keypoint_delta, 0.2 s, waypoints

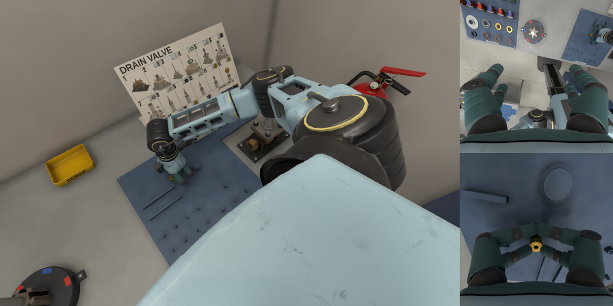R -178 660 326, 0 100 0, 77 0 -64, 0, tips 19 -6 109, 19 7 108, -19 13 109, -19 -14 109. L -416 88 -50, 0 100 0, 61 0 79, 100, tips 19 58 131, 19 -58 131, -19 -58 131, -19 58 131. Base. Head -52 58. Camera 668, 0 85 53, 100 0 0

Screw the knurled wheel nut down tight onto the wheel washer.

R500492500497499502504499496t500501499i500498499m500498498r500503498 L500500500497500496503500503t500500500i500500500m500500500r500500500 B500500500
